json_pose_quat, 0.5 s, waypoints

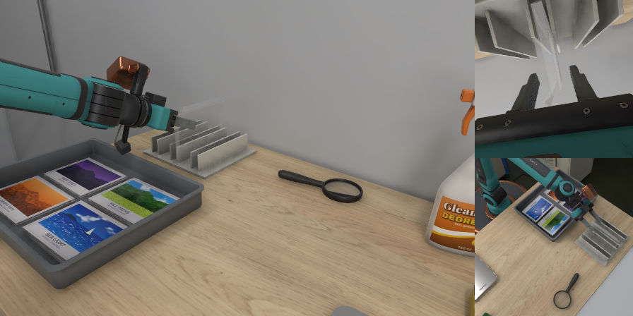R 846 118 104, 92 0 -40, 0 100 0, 50. Camera 278 -505 400, 71 56 -42, 63 -78 2
{"arm": {"position": [0.846, 0.118, 0.104], "rotation": [0.547, -0.001, 0.837, -0.001], "gripper": 0.050}}

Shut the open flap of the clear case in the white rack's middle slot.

{"arm": {"position": [0.873, 0.143, 0.141], "rotation": [0.545, -0.003, 0.838, 0.002]}}
